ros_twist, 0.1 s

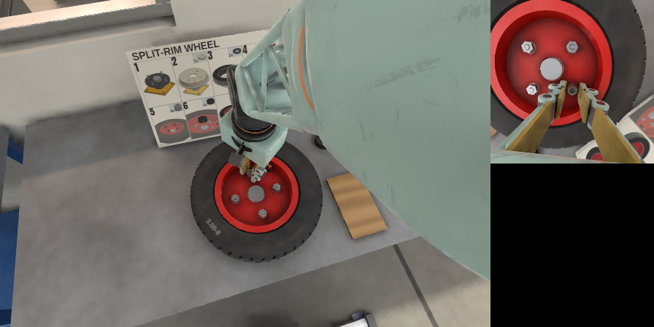R 688 -213 898, 0 0 -100, 93 36 0, 27. Base. Camera 450 -39 1575, 35 -23 -91, -52 -85 1

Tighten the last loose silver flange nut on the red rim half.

twist: {linear: {x: 0.000, y: 0.000, z: 0.000}, angular: {x: 0.00, y: 0.00, z: 0.00}}
gripper: {position: 0.027}
cmd_vel: {linear: {x: 0.000, y: 0.000}, angular: {z: 0.00}}
